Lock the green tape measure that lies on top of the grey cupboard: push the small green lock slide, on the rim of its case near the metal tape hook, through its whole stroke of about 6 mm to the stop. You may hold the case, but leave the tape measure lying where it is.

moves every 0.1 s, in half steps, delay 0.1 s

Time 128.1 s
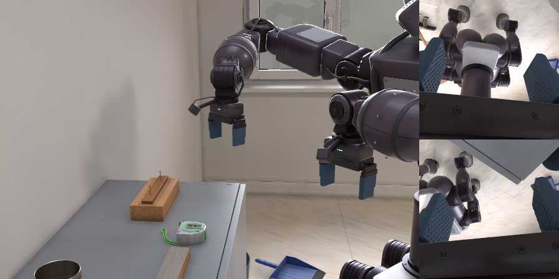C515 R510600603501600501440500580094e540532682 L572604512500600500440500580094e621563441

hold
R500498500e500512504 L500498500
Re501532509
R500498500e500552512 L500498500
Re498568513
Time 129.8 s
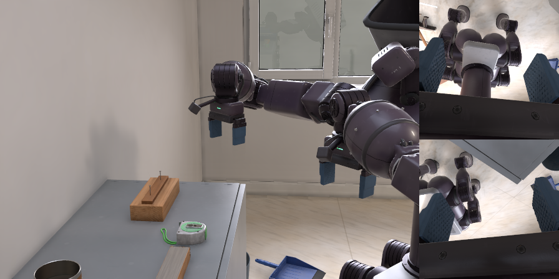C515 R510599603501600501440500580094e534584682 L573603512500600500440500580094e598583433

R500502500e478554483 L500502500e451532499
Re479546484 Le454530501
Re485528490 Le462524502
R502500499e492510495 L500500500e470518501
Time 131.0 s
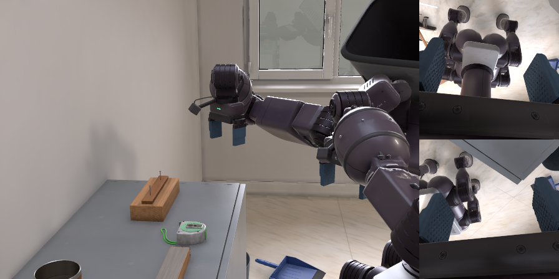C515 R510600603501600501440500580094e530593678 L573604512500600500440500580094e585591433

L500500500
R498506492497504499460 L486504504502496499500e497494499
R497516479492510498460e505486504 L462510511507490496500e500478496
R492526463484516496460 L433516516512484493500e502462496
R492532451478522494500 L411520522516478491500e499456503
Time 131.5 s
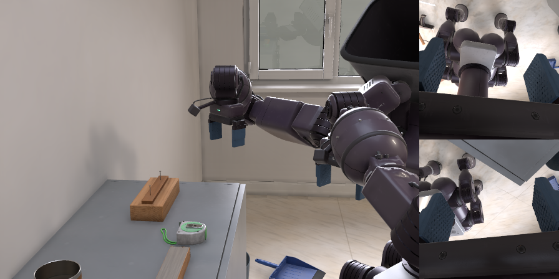C515 R510601601502600498443502582094e530592679 L569605513502600502438499578094e585590433

R490536443474526495500 L397522526517474490500e484480516
R488540440473526493460e499496498 L389524528517472490500
R487540438473526493460 L387524529518472492500
R488538440473526493460 L390522530518472492500
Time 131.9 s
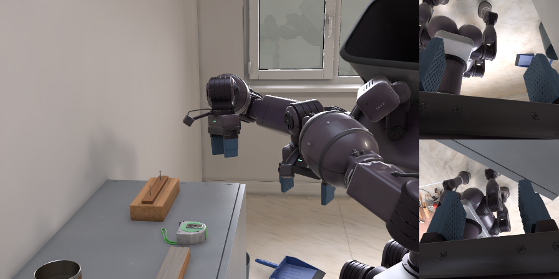C515 R508608590504598481458518589056e530591679 L549609518508599514425497566094e582586436

R490536441473528493460 L391520532518472492500
R488536440473528493473 L391522532520472491500
R488538440473526493500 L390524530520472491500
R488538440471526494500 L390524530518472492500e464518556
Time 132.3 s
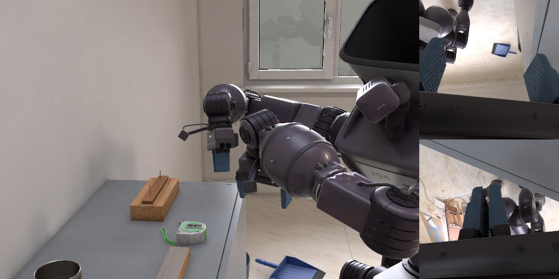C515 R505617577503592461479539590000e528591677 L524613525511595530412495547094e572593448

R489538442471528494500 L393526531517472490500
R490538443474528495500 L393526531518472492500
R489538446475526494500 L396532529518472492500
R488536449475524494500 L404534526517474493500
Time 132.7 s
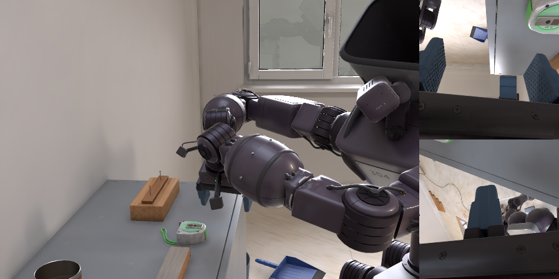C515 R503624566499584446495554584000e526590675 L505618530511590541405497531094e566595458

R490530459479520496500 L421532523512478493500
R493522472485516497500 L442526516511484496500
R496514481489510497500 L464518510508490498500
L484510505
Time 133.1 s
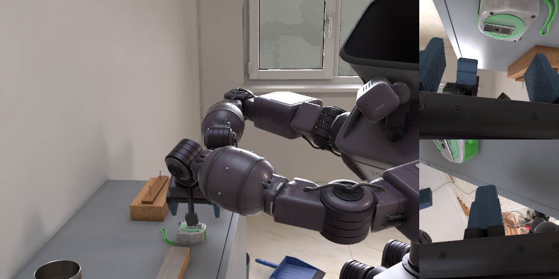C515 R500630558493576436509565576000e523588673 L489624535509585551401500516094e561598471

L496504505500498500500
L500500500
hold
R498506497 L500510504
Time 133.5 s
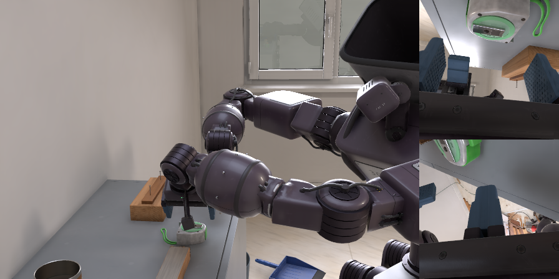C515 R500631557492575434511567574000e522588672 L487625535508585553401500514094e560598473

R494514490 L500526516
R492522482 L499544522
R490526476 L497554518
R489526474 L500552512500500500486
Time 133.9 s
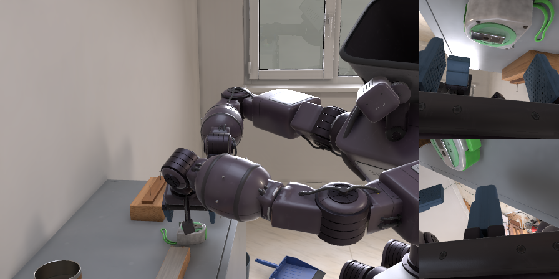C515 R499633555492575434511567574000e520586670 L487630538508585553401500514094e560601475

R489526477 L502542508
R488522479 L500526504501500502462
R490518483
R487512487
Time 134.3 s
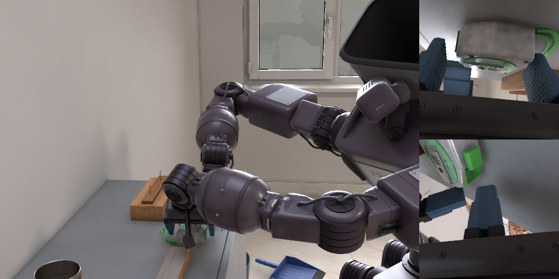C515 R497639550492575434511567574000e513580662 L487639540507584553401500514076e560606476

R484508493 L500500500
R486504499
R487500501
R489500502
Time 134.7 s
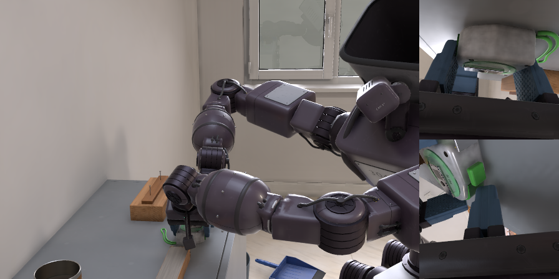C515 R494640548492575434511567574000e512578660 L487639540507584553401500514067e560606476

R488500500
R488500500
R489500502
R491500501
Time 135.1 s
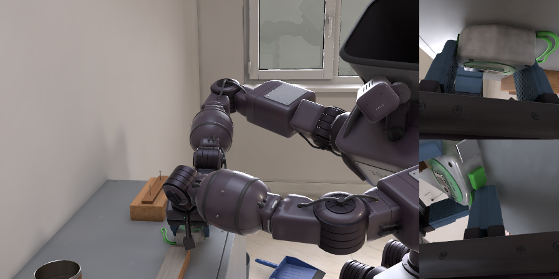C515 R492640549492575434511567574000e512578660 L486639540507585553401500514067e560606476

R494500501
hold
L504500500499502498500
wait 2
R500498504 L504500500500502500527
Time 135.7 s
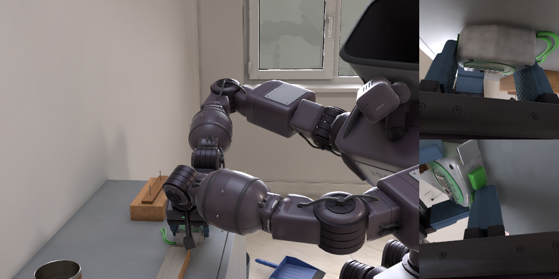C515 R491640549493575434511567574000e512578660 L486639540506585553401500513067e560606476

R505496509
R514488515
R521478520 L500500500499502498500
R527466526
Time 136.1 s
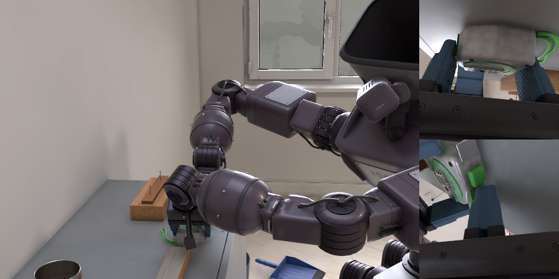C515 R492639550492575434511567574000e514580662 L487639540506585553401499513077e560606475

R527454530500500500540e538534545
R528444535500500500540 L501496497
R526438536500500500540 L501486497
R522438533500500500540 L501462495
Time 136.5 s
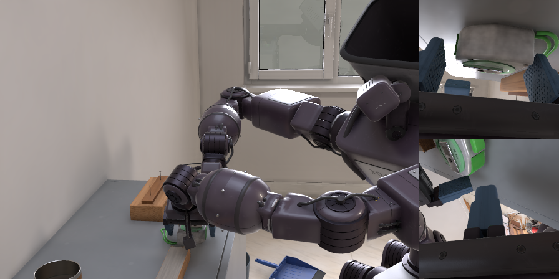C515 R499629557492574434511567574011e523590673 L487638540507585553401500514094e560605476

R518438531500500500540 L503432489
R517440529500498500540 L511408480
R516446528500498500540e521512516 L518402475
R511458519500500500532 L523414472
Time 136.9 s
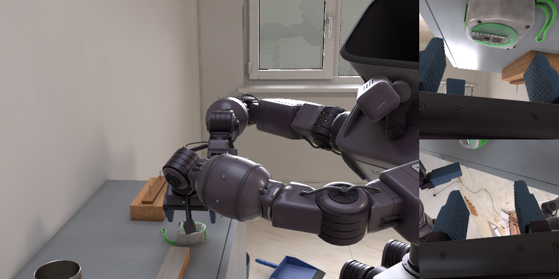C515 R502617563492574434510567574062e528595677 L488626537507585553401500513094e560599473

R509466516 L524428474
R505480509 L517460481
hold
hold
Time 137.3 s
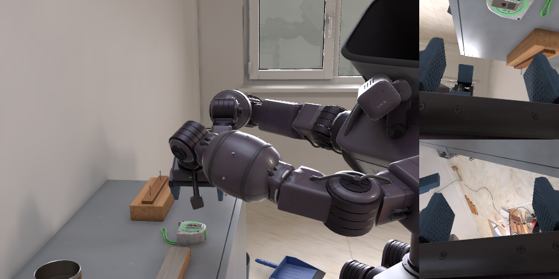C515 R504610567492574434510567574094e531596679 L492612532507585552401500513094e562592467

hold
hold
hold
hold
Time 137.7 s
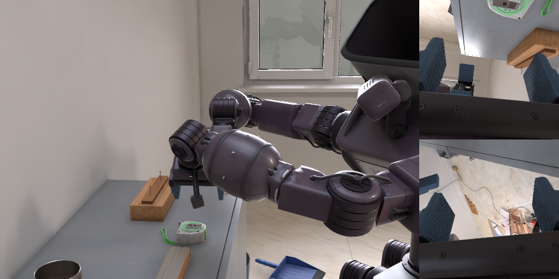C515 R504610567492574434510567574094e530596679 L492611532507585553401500514094e562592467

hold
hold
hold
hold
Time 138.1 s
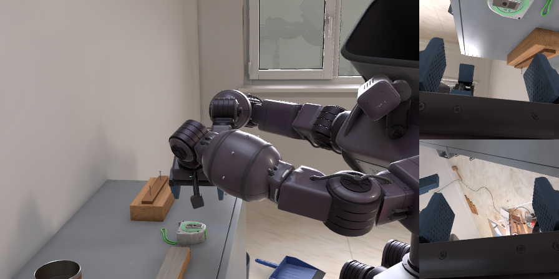C515 R504610567492574434510567574094e530596679 L492612532507585553401500514094e562592467

done
